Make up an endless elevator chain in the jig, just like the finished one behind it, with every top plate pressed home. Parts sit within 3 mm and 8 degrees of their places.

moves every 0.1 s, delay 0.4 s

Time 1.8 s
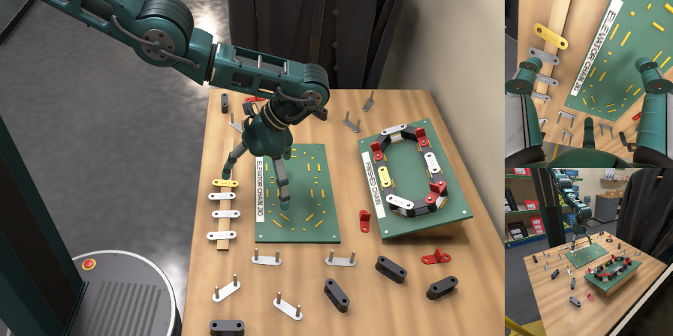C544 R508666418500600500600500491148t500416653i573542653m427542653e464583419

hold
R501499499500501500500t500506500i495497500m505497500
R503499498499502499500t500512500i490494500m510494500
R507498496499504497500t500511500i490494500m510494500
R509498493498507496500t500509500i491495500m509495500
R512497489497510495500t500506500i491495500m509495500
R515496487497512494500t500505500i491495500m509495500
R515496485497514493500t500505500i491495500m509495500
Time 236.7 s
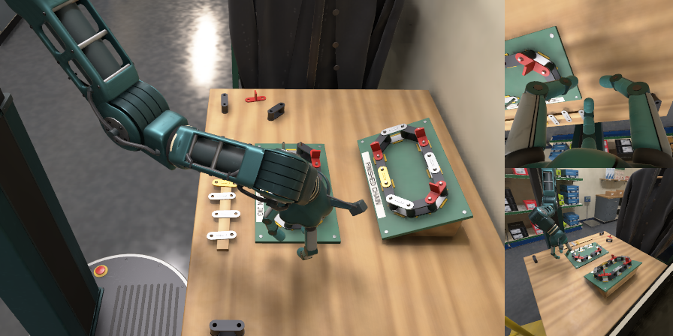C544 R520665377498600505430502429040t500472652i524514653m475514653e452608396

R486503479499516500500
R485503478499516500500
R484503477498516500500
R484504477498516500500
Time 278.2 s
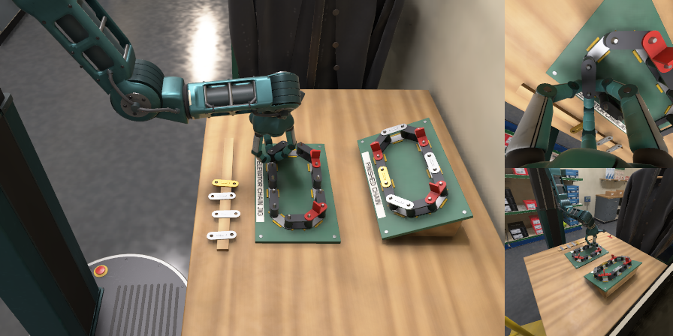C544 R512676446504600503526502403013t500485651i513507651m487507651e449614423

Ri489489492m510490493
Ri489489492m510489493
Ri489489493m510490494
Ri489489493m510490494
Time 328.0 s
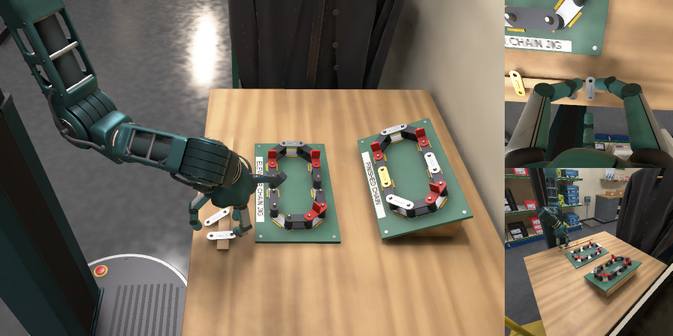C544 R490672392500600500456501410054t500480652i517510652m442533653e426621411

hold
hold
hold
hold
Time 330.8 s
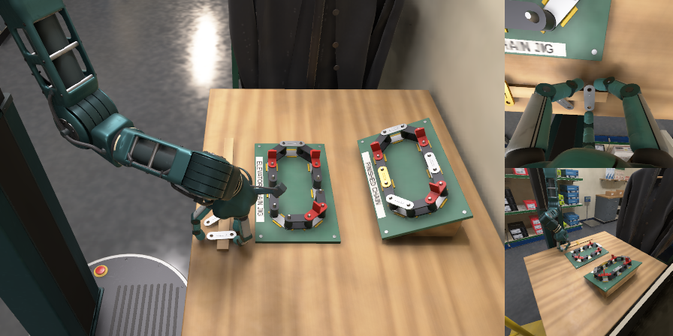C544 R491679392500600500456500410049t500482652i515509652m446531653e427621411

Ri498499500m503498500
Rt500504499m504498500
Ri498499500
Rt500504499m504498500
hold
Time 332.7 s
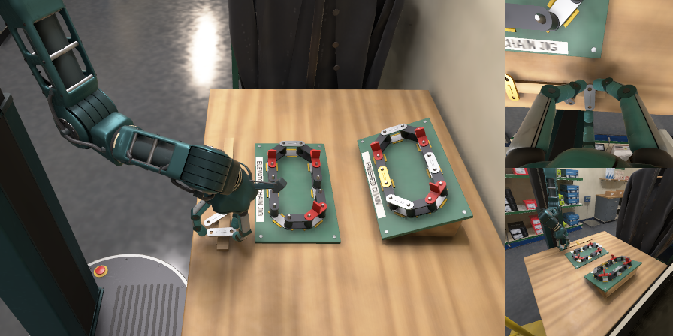C544 R491676392500600500456500410043t500486653i514508654m449529652e427621411

R500497499
R500493499
R500487500
R501483500
R507482502500503500500
R513484503500507500500
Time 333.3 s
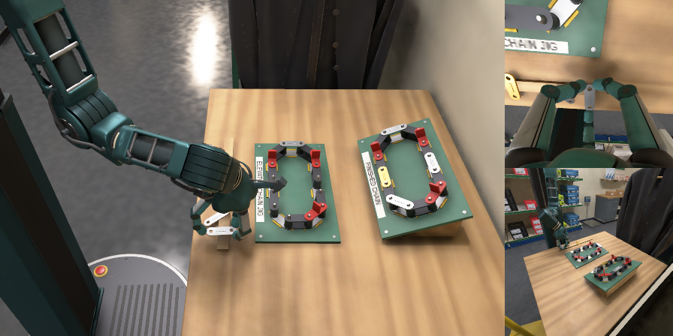C544 R491675392500600500456500410043t500486653i514508654m449529652e427621411

R517490504500511500500
R518496504500514500500
R517499504500516500500
R515500504500516500500
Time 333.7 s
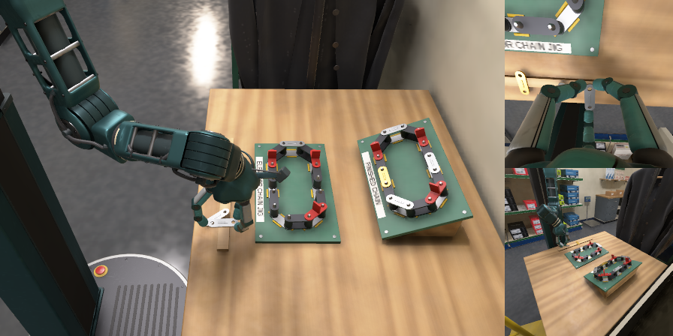C544 R492668392501600500454500411043t500486653i514508654m449529652e428620410

R514501504500516500500
R513500503500516499500
R513500503500515499500
R514500503500515500500
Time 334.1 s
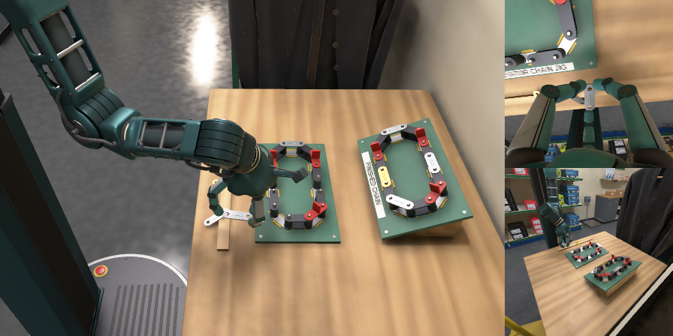C544 R500666394500600500436500423043t500486653i514508654m449529652e431620410

R515500503500515500500
R515500503500516499500
R515499503500516499500
R515499504500515500500
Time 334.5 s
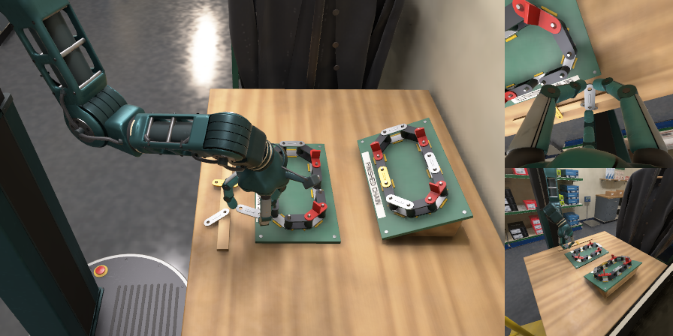C544 R506666395500600500420500440043t500486653i514508654m449529652e432620411

R515500504500513500500
R515501503500512499500
R513501503500509499500
R510502502499506500500
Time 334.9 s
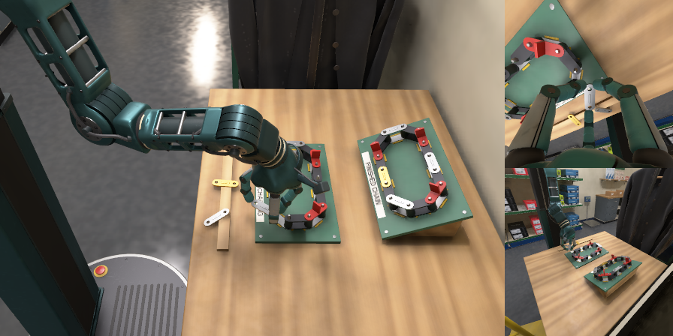C544 R512666396500600500408500460043t500486653i514508654m449529652e434619412

R506503502500504500500
R503503501
R501503500500501500500
R500503500
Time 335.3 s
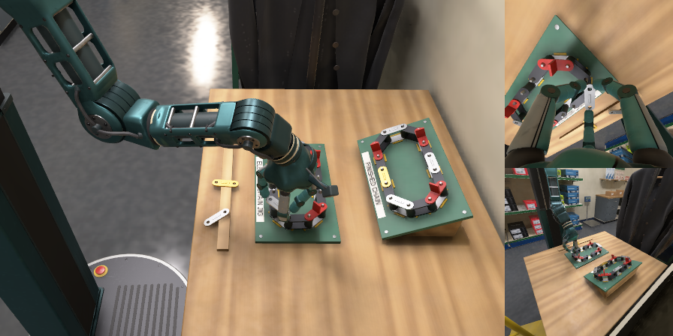C544 R518666397501600500403501475043t500486653i514508654m449529652e438618412

hold
hold
hold
hold
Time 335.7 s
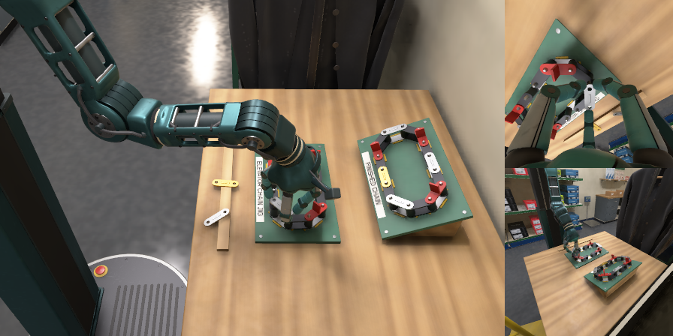C544 R520668398500600500402500479043t500486653i514508654m449529652e439618412

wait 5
R500500500499500500500
R501501500497500500500
R501501500497500500500
R500501500497500501500
R500501500
R501501500
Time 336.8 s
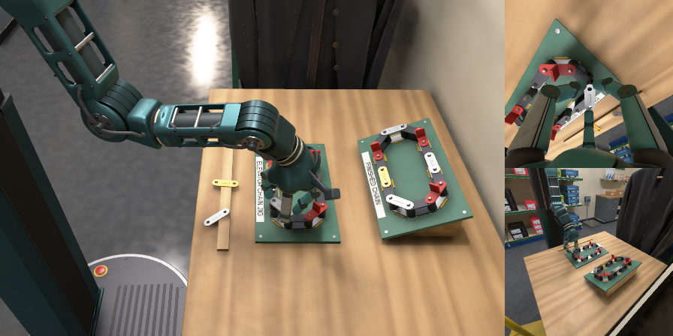C544 R520668398500600500402500478043t500486653i514508654m449529652e439618412

R501500500499500500500
R500500500
hold
hold
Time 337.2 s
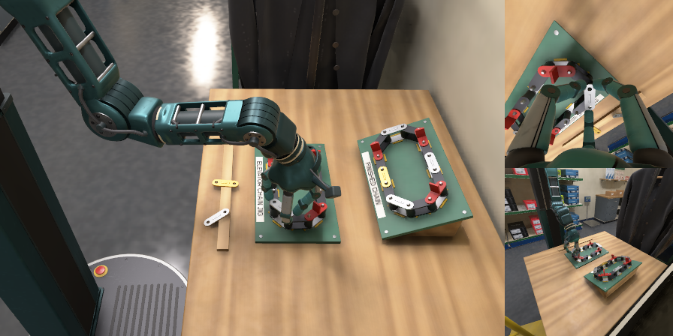C544 R520669397499600495402498478043t500486653i514508654m449529652e439618413

hold
hold
hold
R500501501
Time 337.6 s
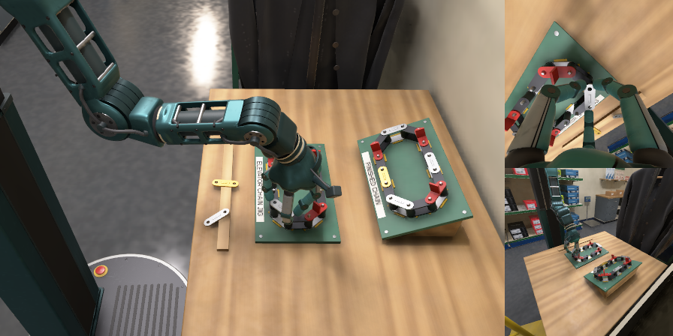C544 R520669397499600495402498478043t500486653i514508654m449529652e439618413

R500502501499500501500
hold
R500502500
R500503500
hold
R500501500
hold
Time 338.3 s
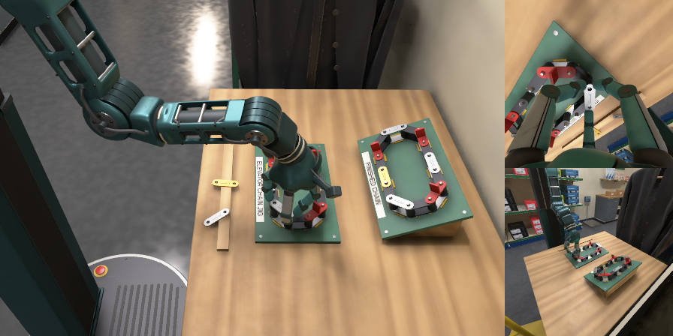C544 R520669397499600494402497479043t500486653i514508654m449529652e440618413

hold
hold
hold
Rt500498500i502501500m496503500
hold
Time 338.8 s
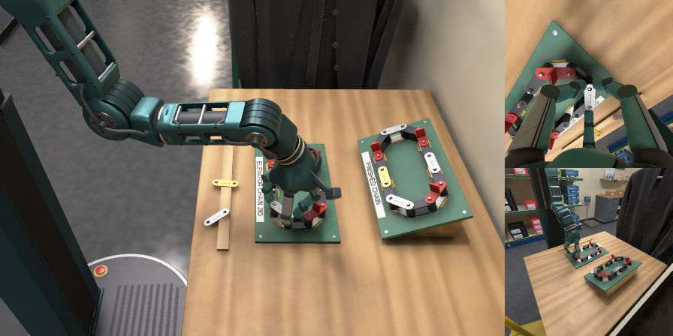C544 R520670397498600494402497479043t500486653i514508654m449529652e440618413

Rt500498500
Rt500498500m496503500
Rt500498500i501501500
hold
Rt500498499i502501500
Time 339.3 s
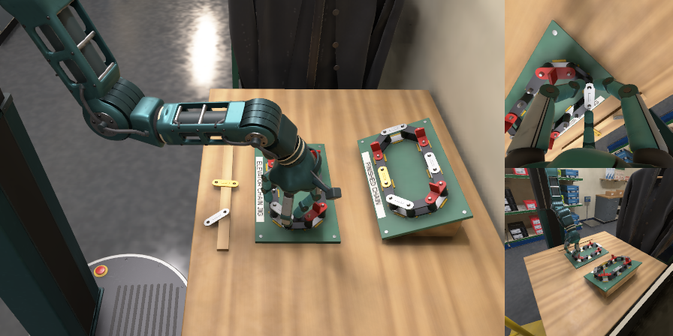C544 R520670397498600494402497479047t500485653i515509653m446531652e440618413

hold
Rt500498500
Ri500500499
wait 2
R500497500
R498494500
R493492500
R485492501501499500500
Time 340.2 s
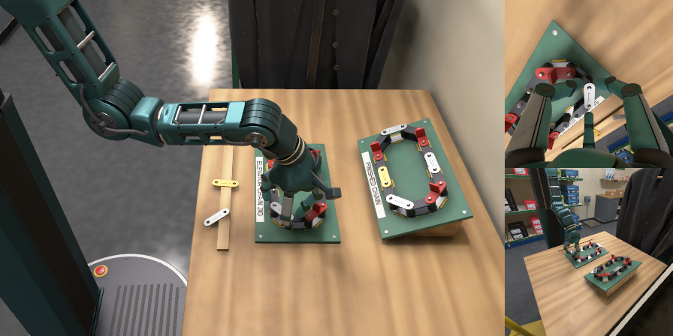C544 R520671397498600494402497479054t500481653i517510653m443533652e440618413

R476493500501497500500
R468495499501495500500
R463498499501494500500
R460499498502493501500
